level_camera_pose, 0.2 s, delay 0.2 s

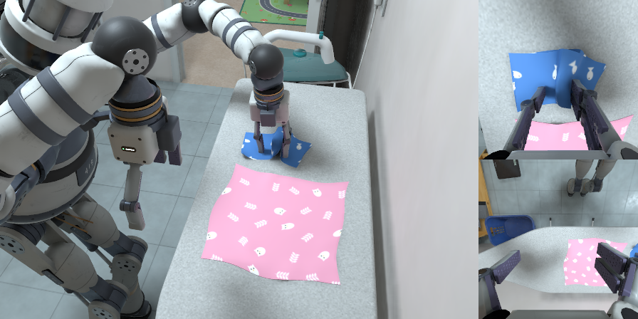R -125 456 423, 0 100 0, 19 0 98, 120. L 80 655 757, 12 99 4, 98 -11 -16, 46. Camera 1558, 0 68 73, 100 0 0
R469614356500600500519500598120 L520664439512599504598489484046

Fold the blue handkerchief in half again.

L519664440511599504598489484036
